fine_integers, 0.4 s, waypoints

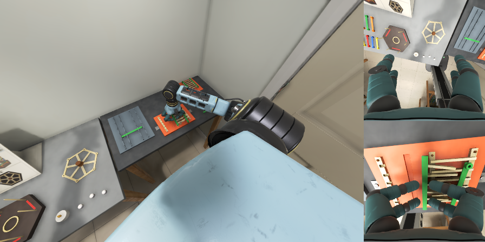R 426 -323 827, 0 1 -100, -31 -95 -1, 15, tips 19 -16 109, 19 15 110, -19 15 109, -19 -15 109. L 533 249 1180, 0 0 -100, 0 -100 0, 112, tips 19 66 131, 19 -66 131, -19 -66 131, -19 66 131. Base. Head -47 57. Camera 102 -51 1432, 38 -40 -84, -73 -69 0
42623,-32338,82705,-30914,4982,-39,1461,1862,-1552,10939,1857,1529,10958,-1857,1477,10893,-1857,-1532,10894,53336,24927,117991,-31415,-5,31,11170,1857,6611,13104,1857,-6611,13102,-1857,-6610,13103,-1857,6615,13101,0,0,0,-8143,9866

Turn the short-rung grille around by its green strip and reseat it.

42660,-32364,82263,-30948,5128,-32,1045,1862,-1352,10839,1857,1129,10758,-1857,1177,10793,-1857,-1231,10794,53314,24900,118005,-31422,-6,37,11170,1857,6611,13104,1857,-6611,13102,-1857,-6611,13103,-1857,6615,13101,4,-2,-2,-8126,9866
